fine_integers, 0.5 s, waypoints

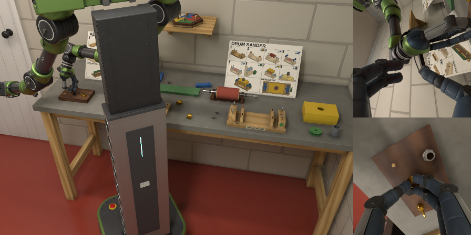R 532 204 58, 4 -6 -100, 54 -84 7, 2, tips 0 -10 146, 12 9 147, -12 8 147. L 546 301 165, -2 -95 32, 49 -29 -82, 28, tips 0 23 129, 12 -22 131, -12 -22 131. Base. Camera -1283 289 1102, 74 -31 -59, -39 -92 -1
53153,20375,5750,29495,8755,320,169,0,-1040,14563,1152,925,14664,-1151,754,14655,54554,30125,16495,4309,15667,-22026,2754,0,2293,12949,1151,-2177,13075,-1152,-2165,13071,0,0,0

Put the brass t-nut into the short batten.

54128,19076,9688,30274,9292,-205,0,0,-665,14426,1151,631,14564,-1152,558,14670,54436,28149,16034,4307,15669,-22026,2767,0,2221,12944,1152,-2240,13066,-1151,-2120,13072,-9,1,3
